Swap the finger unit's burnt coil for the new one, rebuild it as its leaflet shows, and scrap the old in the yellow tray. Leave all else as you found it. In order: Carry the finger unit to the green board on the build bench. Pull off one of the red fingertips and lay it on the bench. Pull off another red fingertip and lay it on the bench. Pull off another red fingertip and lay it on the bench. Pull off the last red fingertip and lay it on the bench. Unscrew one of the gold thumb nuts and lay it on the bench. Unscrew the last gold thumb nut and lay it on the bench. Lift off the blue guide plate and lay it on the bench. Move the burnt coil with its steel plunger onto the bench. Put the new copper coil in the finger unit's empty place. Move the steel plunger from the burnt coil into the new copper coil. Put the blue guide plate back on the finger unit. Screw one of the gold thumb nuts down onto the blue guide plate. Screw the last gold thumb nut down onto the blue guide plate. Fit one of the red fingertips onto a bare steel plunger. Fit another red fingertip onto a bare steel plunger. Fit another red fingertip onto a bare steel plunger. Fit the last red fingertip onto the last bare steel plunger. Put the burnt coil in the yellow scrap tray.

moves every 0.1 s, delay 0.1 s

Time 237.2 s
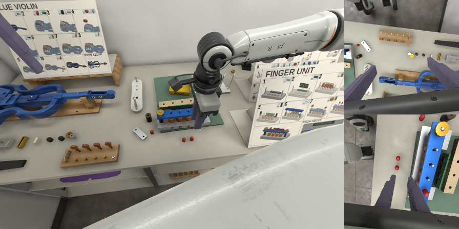C553 R526604316502600498488502599030e598520318 L414543308497600500408497461128e387506246 E478553

R498538491
R499527496
R499514499
R500505500
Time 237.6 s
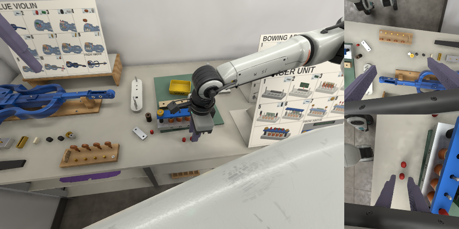C553 R525618313502600498488502599030e594526320 L414542308497600500408497461128e387506246 E478553

hold
hold
R499507500
R498514501500500501500
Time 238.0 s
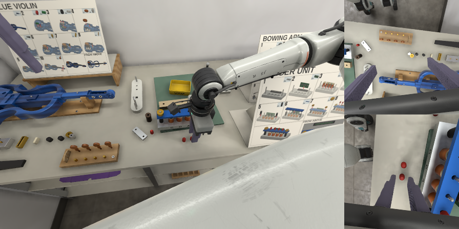C553 R525619313501600498488502599030e594527320 L414542308497600500408497461128e387506246 E478553

R499514500
R500510500
R500506500
hold
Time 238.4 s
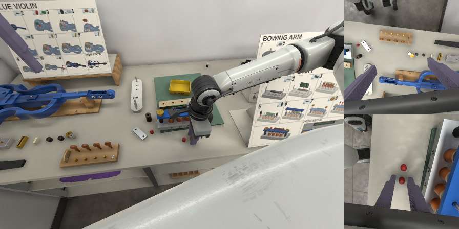C553 R524624313501600498488502599030e593530321 L414542308497600500408497461128e387506246 E478553

hold
R500500500500500500480
hold
hold
hold
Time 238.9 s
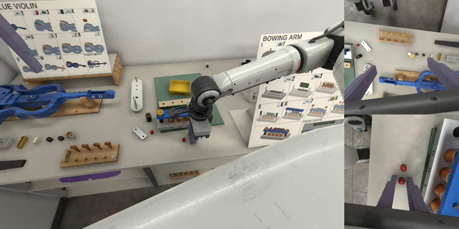C553 R524625313501600498488502599015e593530321 L414542308497600500408497461128e387506246 E478553

R500500500500500500495
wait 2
R500491500
R500480500
R499467502
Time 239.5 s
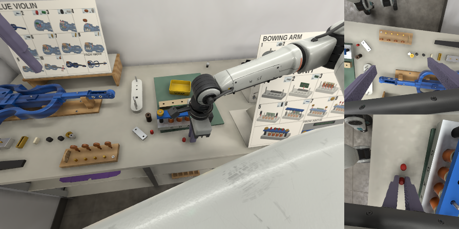C553 R524622313500600498488502599014e594529321 L414542308497600500408497461128e387506246 E478553

R499457505e504478496
R499453511e504476495
R498455519
R495463529
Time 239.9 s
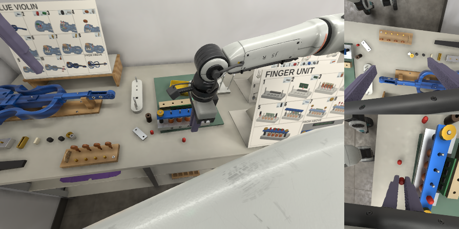C553 R524604317500600498488502599014e596521319 L414543308497600500408497461128e387506246 E478553

R492473537
R492489535
R495502528
R497510516
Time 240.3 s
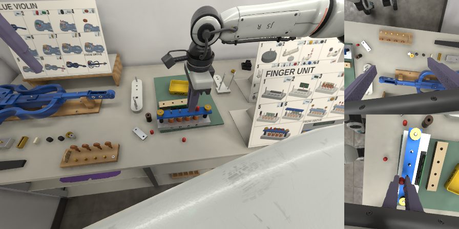C553 R521594331501600497488503599014e594517319 L414543308497600500408497461128e387506246 E478553

R499513505
R500509501
hold
hold
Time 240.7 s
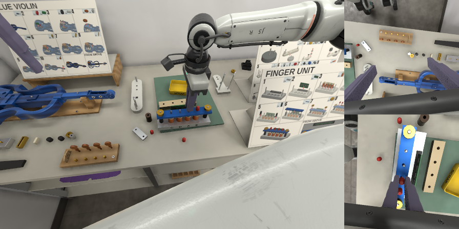C553 R520598333501600498488502599014e592519320 L414543308497600500408497461128e387506246 E478553

hold
R500501500
R500502500
R500503500
R500504500
R500505500
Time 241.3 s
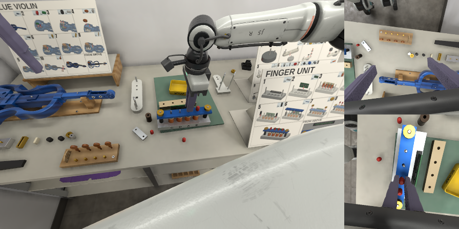C553 R520599333501600498488502599014e592520320 L414543308497600500408497461128e387506246 E478553

R500505500
R500505500
R500506500
R500507500
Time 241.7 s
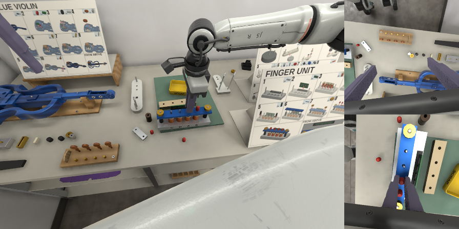C553 R520601333501600498488502599014e592521321 L414543308497600500408497461128e387506246 E478553

R500508500e497500501
R499509500
R499508500
R500500500
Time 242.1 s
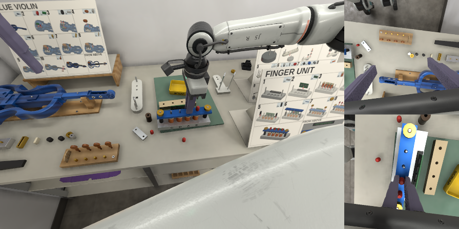C553 R520602334501600498488502599014e592520321 L414543308497600500408497461128e387506246 E478553

hold
hold
hold
hold
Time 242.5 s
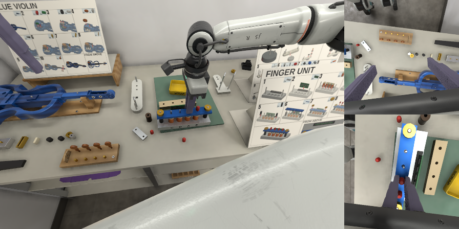C553 R520602333501600498488502599014e592520321 L414543308497600500408497461128e387506246 E478553

hold
R500500500500500500516
hold
hold
hold
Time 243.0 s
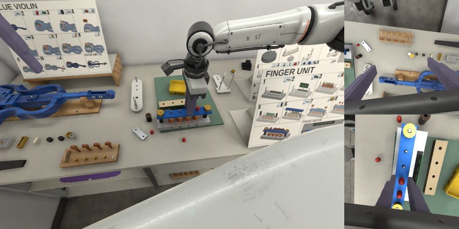C553 R520602333501600498488502599030e592520321 L414543308497600500408497461128e387506246 E478553

hold
R500493500
R500485499
R499480495
R498480490
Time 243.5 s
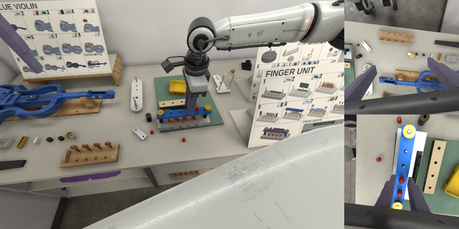C553 R520599333500600498488502599030e592519320 L414543308497600500408497461128e387506246 E478553

R496490477
R494505463
R493521462
R493534468e487509507
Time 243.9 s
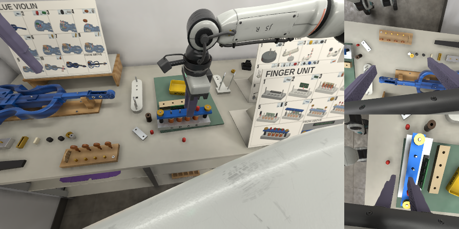C553 R519595323500600499488502599030e592517320 L414543308497600500408497461128e387506246 E478553

R495541477e487512507
R497543485
R499536493
R499524497500500500500
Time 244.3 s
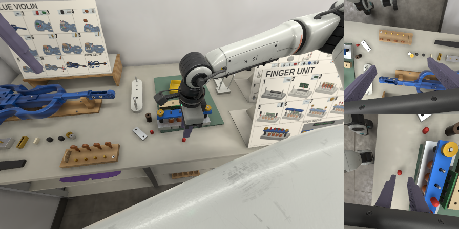C553 R516612313501600498488502599030e587523323 L414543308497600500408497461128e387506246 E478553

R500512499
R499504500
hold
hold
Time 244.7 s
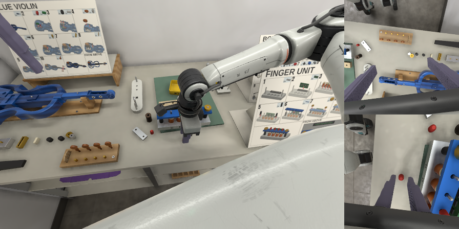C553 R516619312501600498488502599030e585527324 L414543308497600500408497461128e387506246 E478553

R501507499
R502515499
R501516499
R500511499
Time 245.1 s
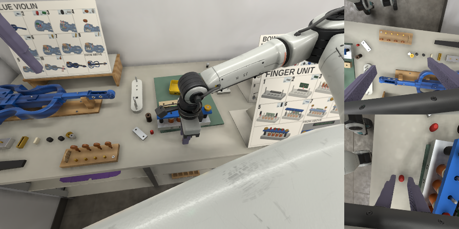C553 R516622312501600498488502599030e585528324 L414543308497600500408497461128e387506246 E478553

R500505500
R500502500
hold
R500500500500500500480
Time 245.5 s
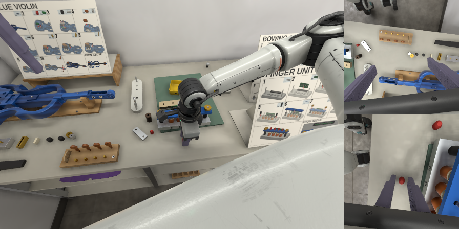C553 R516625312501600498488502599030e584530325 L414543308497600500408497461128e387506246 E478553

hold
hold
hold
R500500500500500500495
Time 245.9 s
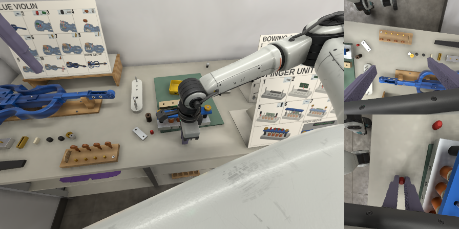C553 R516625312501600498488502599014e584530325 L414543308497600500408497461128e387506246 E478553

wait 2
R500491500
R500481500
R500467502
R500456505e508475495
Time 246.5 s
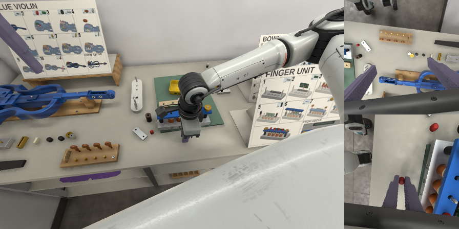C553 R516619312501600498488502599014e585528324 L414543308497600500408497461128e387506246 E478553

R498451512
R496453520
R494462531
R492474538
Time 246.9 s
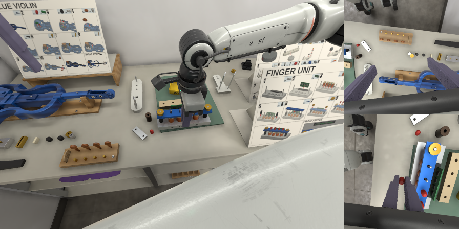C553 R515598319501600498488502599014e588518322 L414542308497600500408497461128e387506246 E478553

R492490535
R493503528
R497512515
R499514505
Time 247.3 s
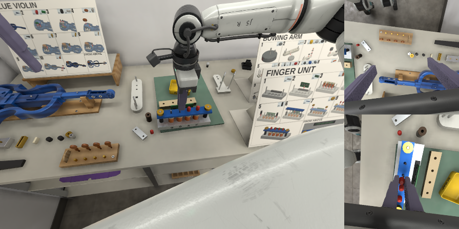C553 R512595332501600498488502599014e585517323 L414542308497600500408497461128e387506246 E478553

R500509500
hold
hold
hold
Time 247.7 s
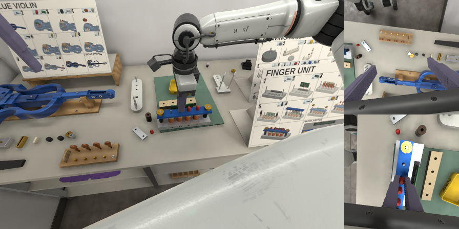C553 R512598332501600498488502599014e584518323 L414542308497600500408497461128e387506246 E478553

R500500501
R499502501
R499503500
R500504500
R500505500
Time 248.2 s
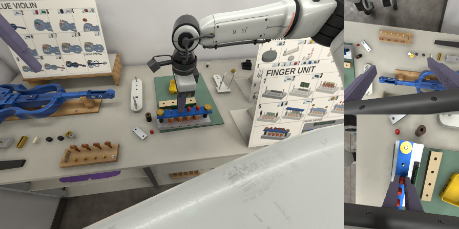C553 R512599333501600498488502599014e584519324 L414542308497600500408497461128e387506246 E478553

R500505500e501498500
R500506500
R500507500
R500507501
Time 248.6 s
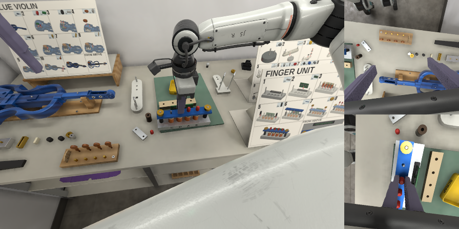C553 R512601333501600499488502599014e584519324 L414543308497600500408497461128e387506246 E478553

R501508501
R500508501
R500509501
R500501501
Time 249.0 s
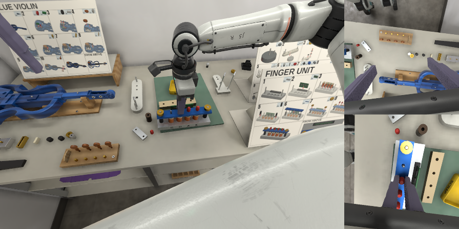C553 R512602333501600499488502599014e583520324 L414543308497600500408497461128e387506246 E478553

hold
hold
hold
hold
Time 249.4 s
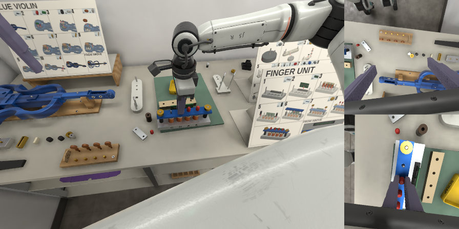C553 R512602333501600498488502599014e583520324 L414543308497600500408497461128e387506246 E478553

hold
R500500500
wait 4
R500500501500500500516
hold
hold
hold
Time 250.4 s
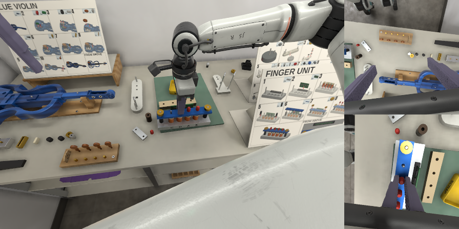C553 R512602333501600498488502599024e583520324 L414543308497600500408497461128e387506246 E478553

R500496499
R500489499
R499483499
R496479498
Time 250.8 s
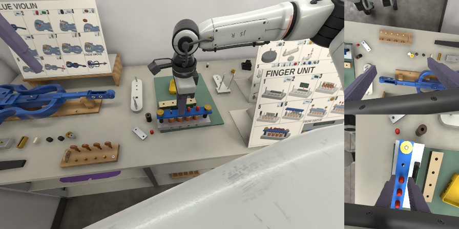C553 R512600333501600498488502599030e584519324 L414543308497600500408497461128e387506246 E478553

R488477495
R475476491
R465480486
R459487483500501500500
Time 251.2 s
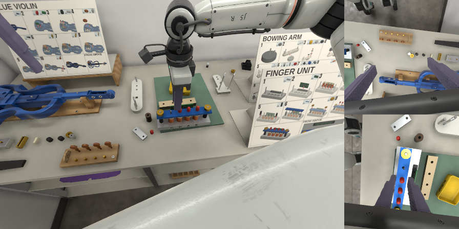C553 R506590330501600498488502599030e579514324 L414543308497600500408497461128e387506246 E478553

R459502483e461495504
R463520486500500501500e463504504
R471534489e470514504
R481542492e478520504
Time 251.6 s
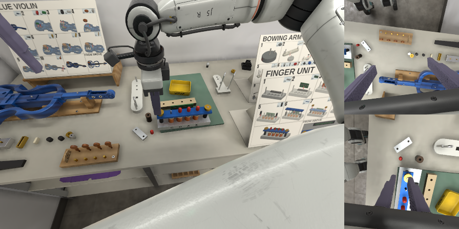C553 R489591323501600498489502599030e562513326 L414543308497600500408497461128e387506246 E478553

R489546495e484521503
R494546497e490524503
R497540498e493521502
R499529500
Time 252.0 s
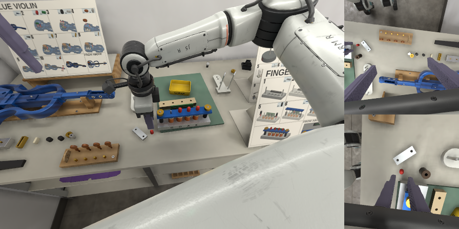C553 R483610321501600498489502599030e554522328 L414542308497600500408497461128e387506246 E478553

R500517501
R500506500
hold
hold
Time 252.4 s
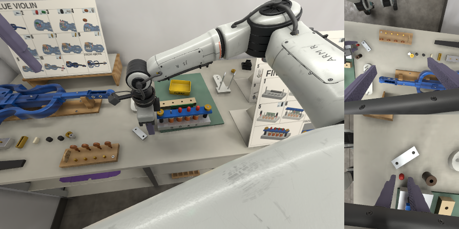C553 R483618321501600498489502599030e552526328 L414542308497600500408497461128e387506246 E478553

hold
R499508500
R498515500
R498516500
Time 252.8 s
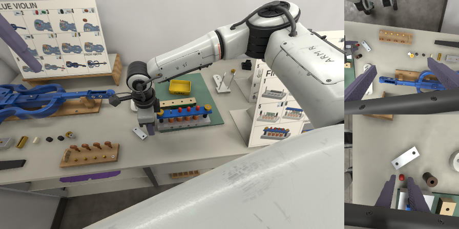C553 R482620321501600498489502599030e552527328 L414542308497600500408497461128e387506246 E478553

R499511500
R500506500
R500501501500500500500
hold
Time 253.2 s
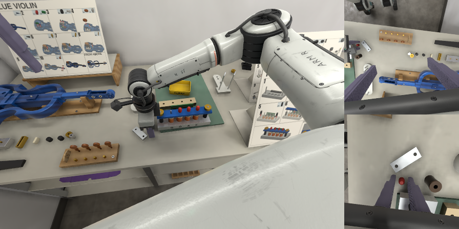C553 R482625321501600498489502599030e551530328 L414542308497600500408497461128e387506246 E478553

R500500500500500500480
hold
hold
hold
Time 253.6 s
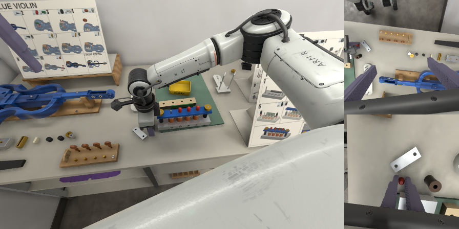C553 R482625321501600498489502599014e551530328 L414542308497600500408497461128e387506246 E478553

R500500500500500500495
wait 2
R500491500
R500479500
R500465500
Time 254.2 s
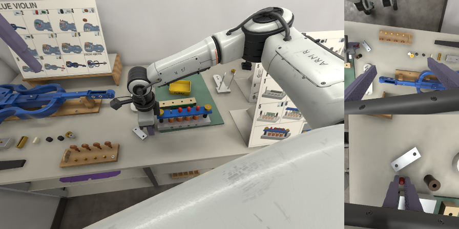C553 R482622321500600498489502599013e551529328 L414542308497600500408497461128e387506246 E478553

R502455500
R504449502
R507448504
R514451507499500499500
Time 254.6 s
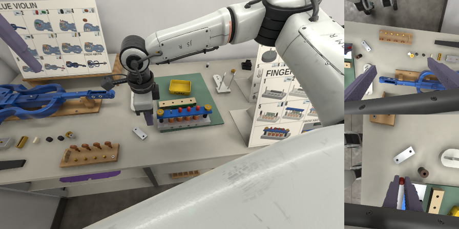C553 R483602321500600499489501599013e555520327 L414542308497600500408497461128e387506246 E478553

R521457510e522479496
R529475515e529486496
R535496518
R533516516
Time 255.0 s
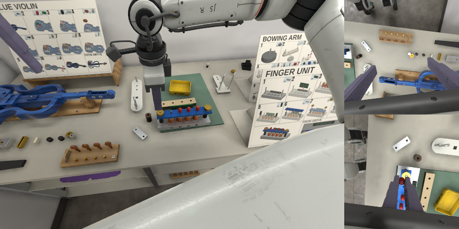C553 R494587327501600498489502599013e565512326 L414543308497600500408497461128e387506246 E478553

R525527513
R513527507
R504519502
R500509500
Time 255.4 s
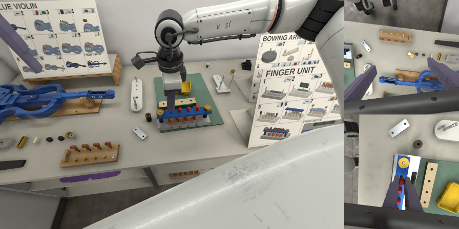C553 R503597331501600498489503599013e575517325 L414543308497600500408497461128e387506246 E478553

hold
hold
R500500500500499500500
R500501500
R501503500
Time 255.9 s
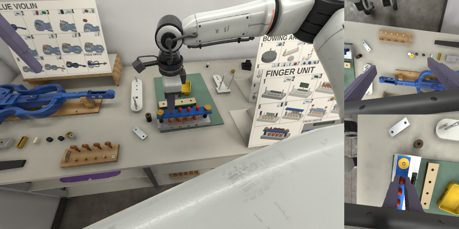C553 R503598331501600498488502599013e575518326 L414543308497600500408497461128e387506246 E478553

R501504500
R500504500
R500505500
R500505500
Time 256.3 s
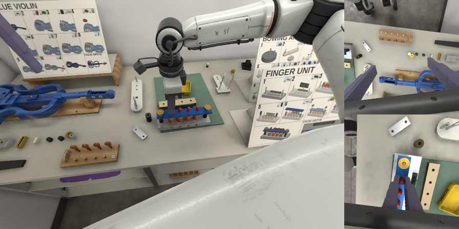C553 R503600331501600498488502599013e575518326 L414543308497600500408497461128e387506246 E478553

R500506500
R500506500
R500507500
R500509500
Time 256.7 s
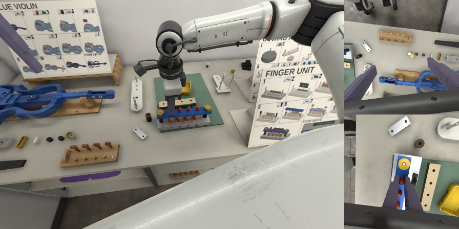C553 R503601331501600498488502599013e575519326 L414543308497600500408497461128e387506246 E478553

R500509500
R500500500
hold
hold
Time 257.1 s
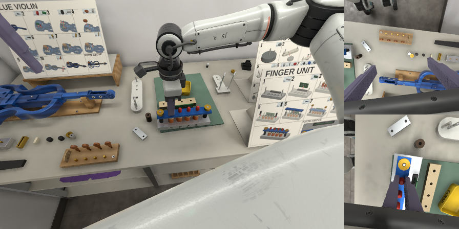C553 R503602331501600498488502599013e574520326 L414543308497600500408497461128e387506246 E478553

hold
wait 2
R500500500500500500516
hold
hold
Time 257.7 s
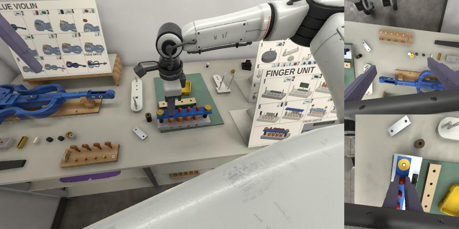C553 R503602331501600498488502599013e575520326 L414543308497600500408497461128e387506246 E478553

hold
hold
R501495499
R500487499500500500509
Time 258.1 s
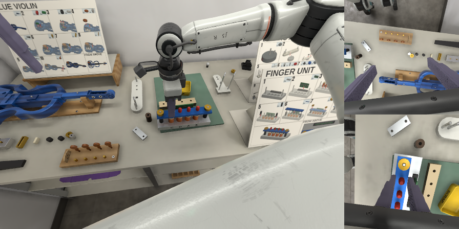C553 R503602331501600498488502599029e575520326 L414543308497600500408497461128e387506246 E478553

R496480501
R490478503
R477484506
R462493510
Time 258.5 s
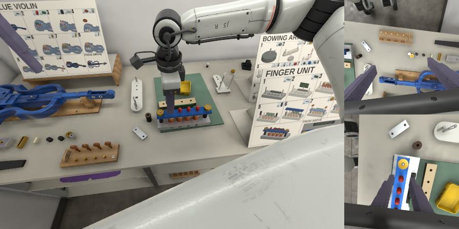C553 R501595331501600498488502599038e573517326 L414543308497600500408497461128e387506246 E478553

R457508510
R459521510
R467533508
R477540506501500501500
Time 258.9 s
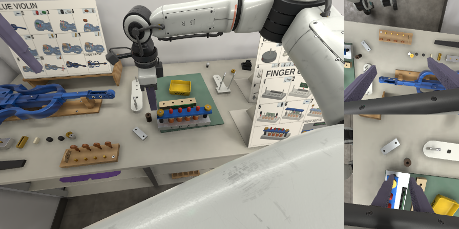C553 R484597336502600497488503599038e556519327 L414543308497600500408497461128e387506246 E478553

R487537503
R495527501
R499515501
R500506501
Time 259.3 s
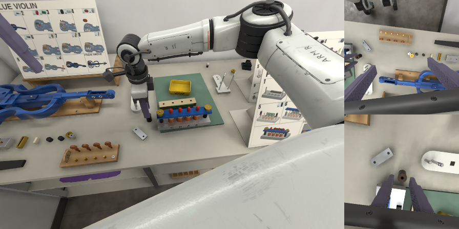C553 R477611337501600498488502599038e548527327 L414543308497600500408497461128e387506246 E478553

hold
hold
R501510500
R501519500
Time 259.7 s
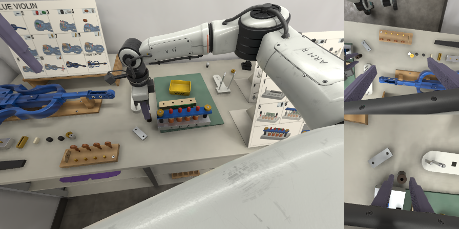C553 R477613337501600498488502599038e548528327 L414543308497600500408497461128e387506246 E478553

R501520500e497507500
R500514500
R500507500
hold
